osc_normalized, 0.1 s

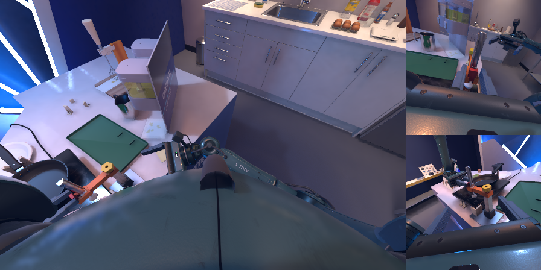R 278 193 194, -32 93 -17, 95 33 0, 108. L 180 400 170, 83 -54 -14, -54 -84 0, 30. Base. Head 4 54. Camera 102 5 631, 59 4 -81, 7 -100 0

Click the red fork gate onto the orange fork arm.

[0.000, 0.000, 0.000, 0.000, 0.000, 0.000, -0.96, -0.057, 0.040, 0.027, 0.000, 0.000, 0.000, 0.45, 0.000, 0.000, 0.000, 0.000, 0.000]
